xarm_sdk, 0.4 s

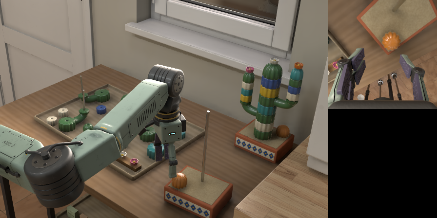R 568 -343 117, 3 -3 -100, -54 -84 1, 69. Base. Camera -208 -955 860, 67 54 -50, 64 -77 3
arm.set_servo_cartesian([568.1, -343.3, 116.9, 179.4, -2.7, -32.7])
arm.set_gripper_position(492)
base.move(0.0, 0.0, 0.0)

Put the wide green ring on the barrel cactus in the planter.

arm.set_servo_cartesian([611.0, -262.9, 126.0, 179.7, -11.0, -37.0])
arm.set_gripper_position(491)
